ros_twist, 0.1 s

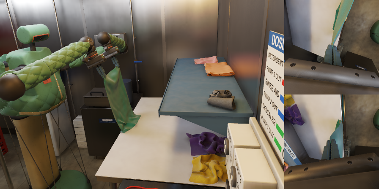R 658 -126 1291, 37 6 -93, -92 -15 -37, 2. L 636 134 1292, 37 1 -93, -93 -3 -37, 2. Base. Camera 1308 -1341 1646, -30 89 -34, 95 30 -8

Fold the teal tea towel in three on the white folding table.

right_twist: {linear: {x: -0.001, y: 0.008, z: 0.073}, angular: {x: 0.00, y: 0.00, z: 0.00}}
right_gripper: {position: 0.001}
left_twist: {linear: {x: -0.006, y: 0.001, z: 0.082}, angular: {x: 0.00, y: 0.00, z: 0.00}}
left_gripper: {position: 0.001}
cmd_vel: {linear: {x: 0.000, y: 0.000}, angular: {z: 0.00}}
